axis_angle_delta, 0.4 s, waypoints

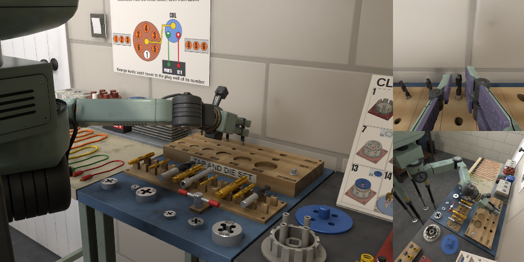R 871 47 93, 93 1 -35, 1 -100 0, 21. Base. Camera -40 -521 416, 75 59 -30, 62 -78 1

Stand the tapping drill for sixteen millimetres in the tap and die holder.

position: -4.5 -1.4 1.2; rotation: -0.02 1.00 0.00 11.2
base: 0.0 0.0 0.0
